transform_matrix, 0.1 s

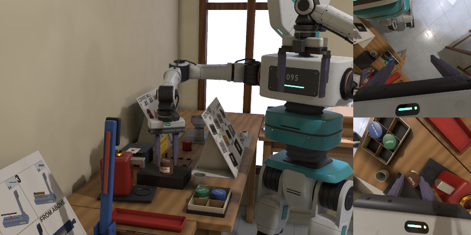R 506 -294 926, 0 0 -100, 86 -51 0, 50. L 345 142 1232, 0 0 -100, 0 100 0, 128. Base. Camera 1550 780 1457, -69 -68 -23, -70 71 1
right matrix: 0.512 0.859 -0.003 0.506 0.859 -0.512 -0.002 -0.294 -0.004 -0.001 -1.000 0.926; gripper: 0.050
left matrix: -1.000 -0.001 0.000 0.345 -0.001 1.000 -0.001 0.142 0.000 -0.001 -1.000 1.232; gripper: 0.128
base: 0.000 0.000 0.000

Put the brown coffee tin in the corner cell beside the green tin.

right matrix: 0.443 0.897 -0.003 0.511 0.897 -0.443 -0.003 -0.241 -0.004 -0.001 -1.000 0.924; gripper: 0.044
